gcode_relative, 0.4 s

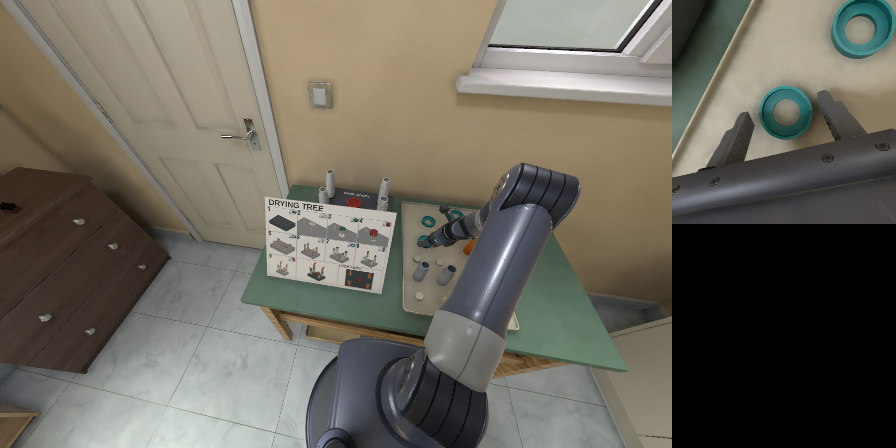R 598 -109 30, 33 33 -88, 71 -70 0, 72. Base. Head 10 51. Camera 17 166 769, 63 11 -77, 17 -99 0

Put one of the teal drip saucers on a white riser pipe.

G91 G1 X-0.1 Y-0.3 Z-6.8
